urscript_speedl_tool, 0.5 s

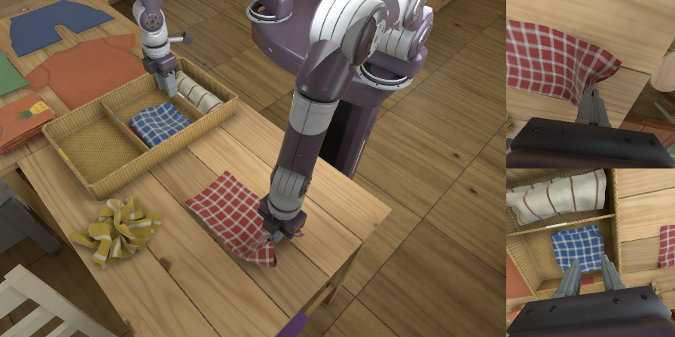R -254 654 801, 0 100 0, 69 0 -72, 38. L 51 740 369, -7 100 -2, 74 4 -68, 2. Base. Camera 831, 0 79 61, 100 1 0

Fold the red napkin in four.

speedl(in_tool([0.000, 0.000, 0.000, 0.00, 0.00, 0.00]), a=5) # right
rq_move(153) # right
speedl(in_tool([0.000, -0.020, -0.015, -0.04, -0.03, 0.00]), a=5) # left
rq_move(240) # left
set_base([0.000, 0.000, 0.000])
